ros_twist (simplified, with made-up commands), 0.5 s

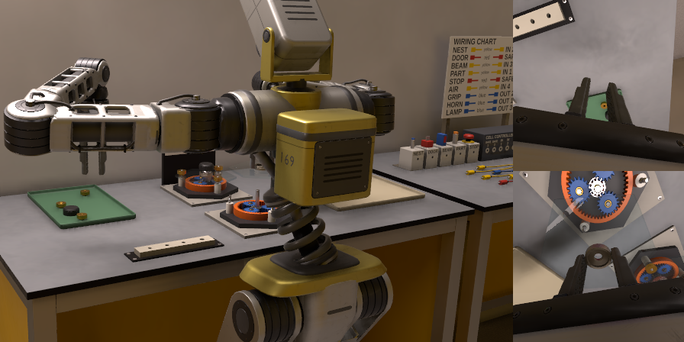R 354 -130 981, 10 -5 -99, 42 91 0, 38. L 319 330 1021, 0 0 -100, 48 88 0, 25. Base. Camera -1112 825 1409, 82 -52 -25, -53 -85 4

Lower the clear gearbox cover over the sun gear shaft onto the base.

right_twist: {linear: {x: -0.108, y: 0.088, z: -0.034}, angular: {x: 0.00, y: 0.00, z: 0.14}}
right_gripper: {position: 0.027}
left_twist: {linear: {x: 0.000, y: 0.000, z: 0.000}, angular: {x: 0.00, y: 0.00, z: 0.00}}
left_gripper: {position: 0.025}
cmd_vel: {linear: {x: 0.000, y: 0.000}, angular: {z: 0.000}}
